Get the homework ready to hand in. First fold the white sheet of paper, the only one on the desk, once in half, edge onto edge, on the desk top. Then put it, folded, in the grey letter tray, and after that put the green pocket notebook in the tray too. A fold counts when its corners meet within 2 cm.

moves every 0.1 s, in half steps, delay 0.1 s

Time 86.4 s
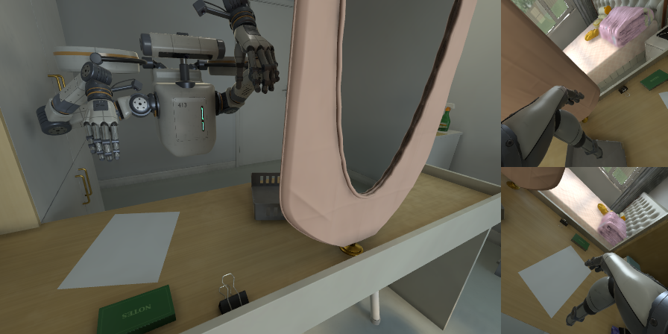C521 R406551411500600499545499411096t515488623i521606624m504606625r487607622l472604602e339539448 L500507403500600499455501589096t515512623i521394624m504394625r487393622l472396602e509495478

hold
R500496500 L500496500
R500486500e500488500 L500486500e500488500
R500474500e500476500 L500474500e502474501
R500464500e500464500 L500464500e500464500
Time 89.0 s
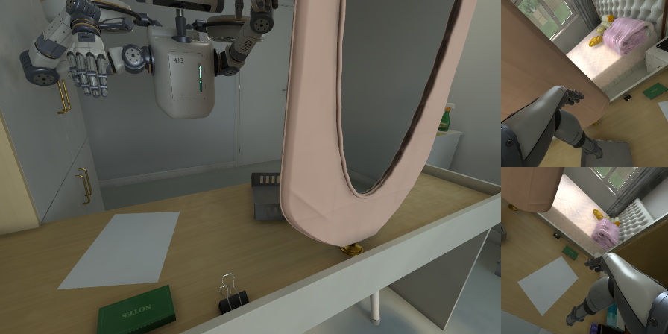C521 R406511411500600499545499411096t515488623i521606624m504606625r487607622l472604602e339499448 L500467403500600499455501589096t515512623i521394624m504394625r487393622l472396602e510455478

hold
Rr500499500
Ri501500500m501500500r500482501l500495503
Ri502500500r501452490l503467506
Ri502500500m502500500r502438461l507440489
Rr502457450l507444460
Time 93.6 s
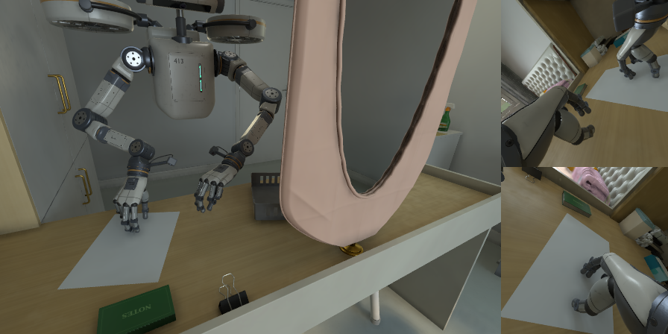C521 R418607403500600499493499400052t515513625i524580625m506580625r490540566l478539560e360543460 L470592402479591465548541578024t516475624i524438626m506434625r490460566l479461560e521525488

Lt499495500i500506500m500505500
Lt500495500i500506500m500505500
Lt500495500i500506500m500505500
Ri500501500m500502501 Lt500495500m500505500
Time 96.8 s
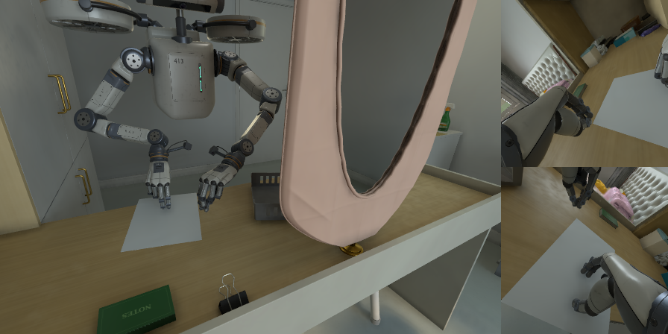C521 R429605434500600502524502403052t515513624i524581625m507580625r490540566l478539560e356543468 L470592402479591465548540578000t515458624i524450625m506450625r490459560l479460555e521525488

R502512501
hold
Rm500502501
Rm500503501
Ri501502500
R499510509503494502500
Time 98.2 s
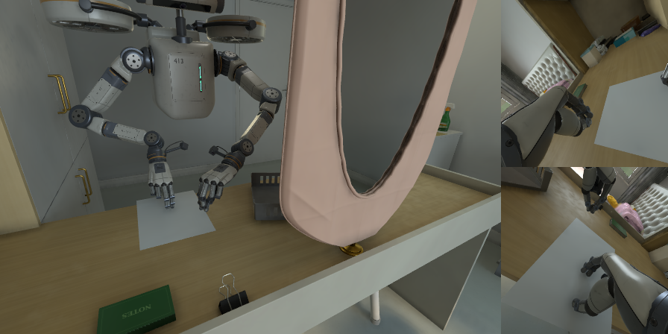C521 R429607437500600500542500409055t515513624i524583626m507583625r490540566l478539560e352540467 L470592402479591465548541578000t515458624i524450625m506450625r490459560l479460555e521525488

R497494508t501511499i499494500m500494500
R496482507t500495500i500499500m500499500r500500501l500500501
R496474507m500502501l500500502
R497482505
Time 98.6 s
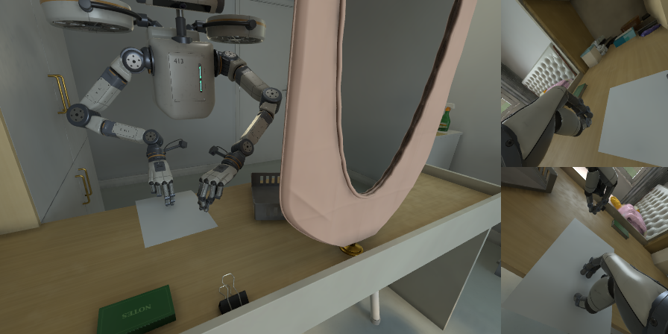C521 R428605439500600501544501410041t516522624i523578625m506578625r490540564l479539557e351539467 L470592402479591465548541578000t515458624i524450625m506450625r490459560l479460555e521525488

Ri500501500l500500501
Ri500501500
hold
R498500503 L500504500
R492500516492498497500 L503520502
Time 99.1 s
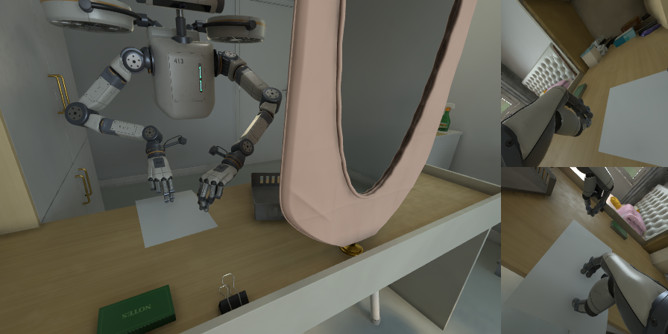C521 R428603440500600502544501410052t515513624i524580625m506580625r490540566l478539560e350538466 L470592402479591465548541578000t515458624i524450625m506450625r490459560l479460555e521524488

R485500531486498493500 L506540506500498500500
R478500548476498489500e472484542 L506554509500496500500
R472500556471498486500t500504500i500496500m500496500 L506556509500494500500
R475504556468498483500t500505500i500498500m500497500 L506548506
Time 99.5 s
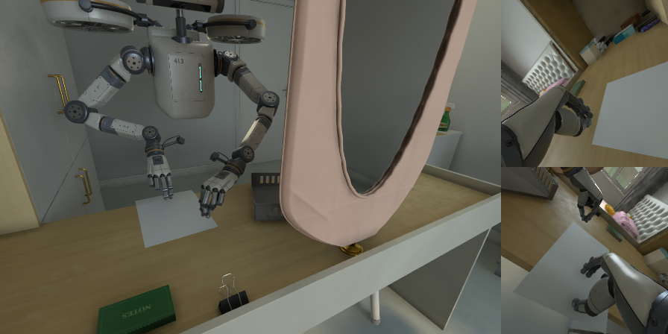C521 R425603445504599491545490411052t515513624i524580625m506580626r490540566l478539560e346536472 L471599403479591465547540579000t515458624i524450625m506450625r490459560l479460555e518529488

R480512544468498483500t500503500i500497500m500497500 L501534503
R487520530469498482500t500503500i500498500m500498500 L500518500
R493524514469498482500t500499500i500499500m500499500
R494528508469498485500t500504500i500498500m500497500l500500499 Lt501494498i499504499m500504498
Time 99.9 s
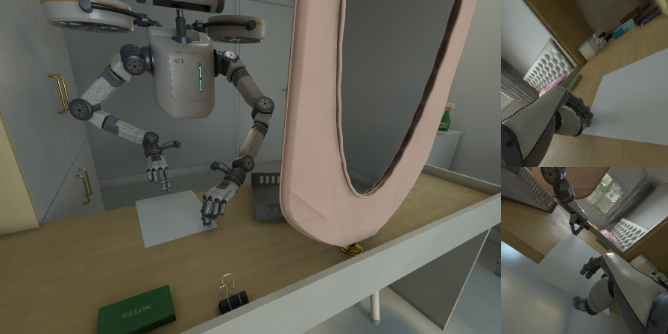C521 R421605454517593468544463418044t515517624i524577625m506577625r490540566l478539560e343534483 L471606404480591465545541579000t515458623i524449625m506450625r490459560l479460555e514533489

R497524505471498486500i500495500m500495500l501500500 Lt501491497i498506498m499506497r499499498l500500499
R504512498481498490500t500504500i500495500m500495500 Ll500500498
R507500490490498493500t500509500i500490500m500490500 Lr500499497
R507494486t499511500i500488500m500489500 Lt501492497m500504498l500499498
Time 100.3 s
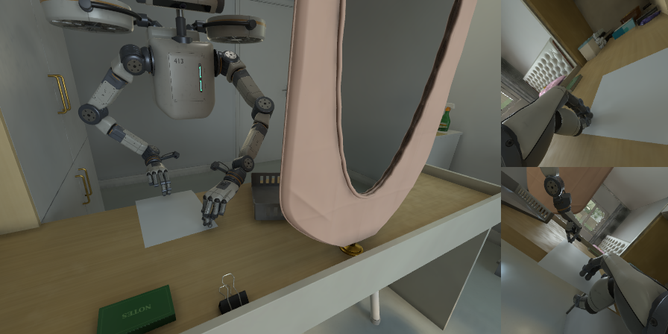C521 R421609455527582450540443428036t516521624i524572625m506572625r490540566l479539559e348539487 L471606404480591465545541579000t515457623i524450625m506450625r490458559l478459554e514533489

R506492487t499510500i500494500m500494500 Lm500504498r500499498l500499498
R504490491t500504500i500495500m500496500 Li498508497m500505498
R503488492i500499500m500499500 Lm500506497
R503488495t501503499i500496499m500496499r500500499 Lt501492497
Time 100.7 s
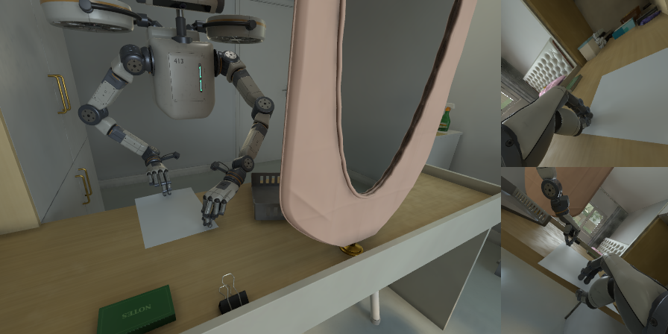C521 R422607452529581449540442429016t515532624i524563626m506563626r490540566l479539559e347539486 L471606404480591465545541579000t515457623i524450625m506450625r490457557l478458551e514533489

R503490495t500499500i500499500m500499500r500500501 Lm499506497r500500499
Rt500504499i500497499m500498499r500500499
R498498499t500507498i499496499m500497498r500500497l500500498
Rt500501500i500501500m500501500r500501500l499500500
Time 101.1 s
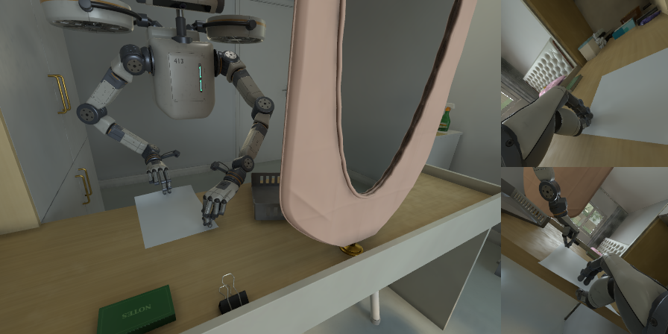C521 R423605451529581449540442429012t515533624i524560625m506560625r490540566l479539559e347538486 L471606404480591465545541579000t515457623i524451625m506451625r490457556l478458551e514533489

Rt500501501i500497501m500497501r500500501l500500501
hold
Rt500502501i500495500m500496500
Rt500504500i500494500m500495500
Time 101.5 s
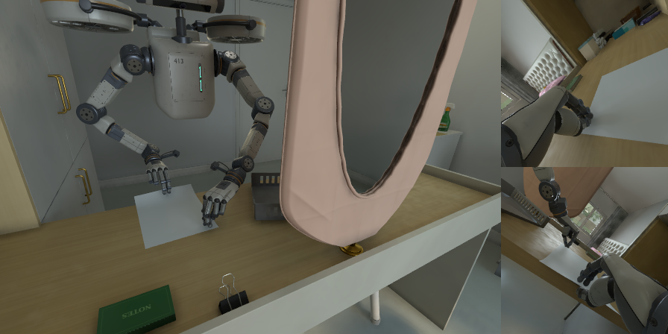C521 R422605451529581449540442429007t515535624i524558626m506558625r490540566l479539560e347538486 L471606404480591465545541579000t515457623i524451625m506451625r490457556l478458551e514533489

Rt500505500i500494500m500495500
Rt500505500i500494499m500495500
Rt500505500i500494499m500494500
Rt500507499m500493499
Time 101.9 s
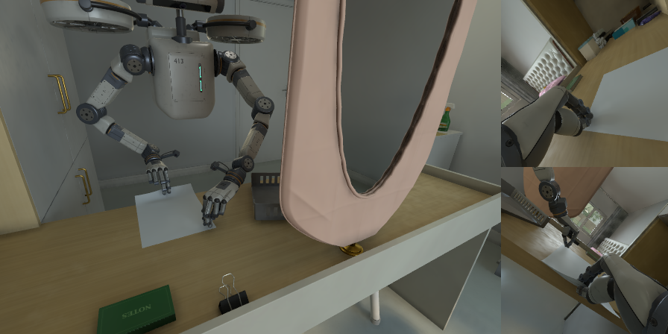C521 R422605451529581449540442429000t515538625i524552626m506553626r490540566l479539560e347538486 L471606404480591465545541579000t515457623i524451625m506451625r490457556l478458551e514533489

Rt500508498m500496498l500500499
Rt501514496i498493498m499493496r500500498l500500498 Lt500499500i499501500m500501500
Rt501518494i497492497m499491495r500500497l501500497 Lr500500501l501500501
Rm499491495r500500497 Lt500498499m500501499r500501503l501501502
